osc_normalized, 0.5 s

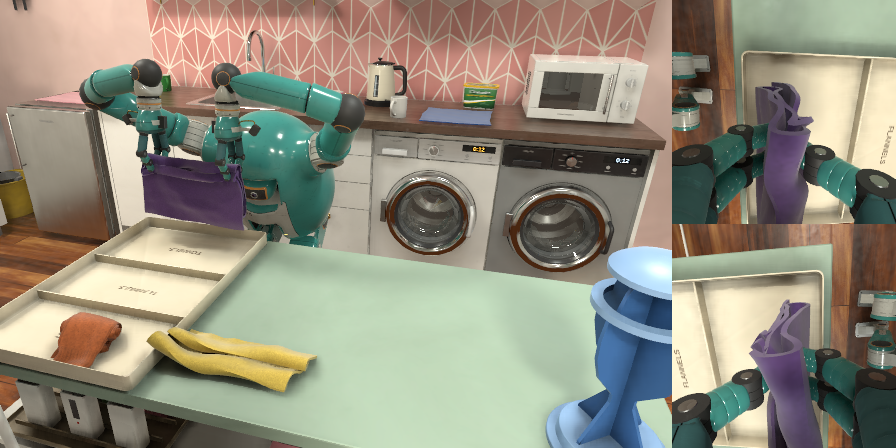R 458 -144 1011, 12 0 -99, -99 0 -12, 7, tips 0 -11 143, 12 11 145, -12 13 146. L 460 79 1010, 11 0 -99, 99 0 11, 5, tips 0 11 144, 12 -11 145, -12 -11 145. Base. Camera 1531 668 1408, -88 -25 -41, -28 96 1

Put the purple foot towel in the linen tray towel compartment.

[-0.029, 0.005, -0.043, 0.000, 0.000, 0.000, 1.00, 0.000, 0.000, 0.000, 0.000, 0.000, 0.000, 0.000, 0.000, 0.000, -0.030, 0.003, -0.052, 0.000, 0.000, 0.000, 1.00, 0.000, 0.000, 0.000, 0.000, 0.000, 0.000, 0.000, 0.000, 0.000, 0.000, 0.000, 0.000]
